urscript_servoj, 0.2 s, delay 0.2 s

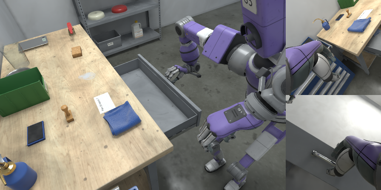R joints 63 96 -131 107 72 112 -15, 221 -424 56, 91 12 -41, 40 5 91, 38, tips 15 20 125, 21 73 125, 4 73 125, -12 73 122. L joints 151 56 -78 122 95 -83 46, 450 127 326, 0 0 -100, -91 42 0, 38, tips 15 -20 124, 21 -73 125, 4 -73 125, -12 -74 122. Torso joints 301. Camera 715 290 767, -28 -67 -69, -88 47 -10
servoj([1.0923, 1.6739, -2.2854, 1.8753, 1.2591, 1.9584, -0.2704]) # right
rq_move(155) # right
set_thumb([0.015, 0.020, 0.125]) # right
set_index([0.021, 0.073, 0.125]) # right
set_middle([0.004, 0.073, 0.125]) # right
set_ring([-0.012, 0.073, 0.122]) # right
servoj([2.6312, 0.9727, -1.3668, 2.1372, 1.6562, -1.4517, 0.7965]) # left
rq_move(153) # left
set_thumb([0.015, -0.020, 0.124]) # left
set_index([0.021, -0.073, 0.125]) # left
set_middle([0.004, -0.073, 0.125]) # left
set_ring([-0.012, -0.074, 0.122]) # left
set_torso([0.301])

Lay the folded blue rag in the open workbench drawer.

servoj([1.2346, 1.7205, -2.4877, 1.8700, 1.2003, 2.0097, -0.2627]) # right
set_ring([-0.012, 0.074, 0.122]) # right
servoj([2.6332, 0.9717, -1.3656, 2.1353, 1.6578, -1.4533, 0.7959]) # left
set_index([0.021, -0.073, 0.126]) # left
set_ring([-0.013, -0.073, 0.122]) # left
set_torso([0.300])
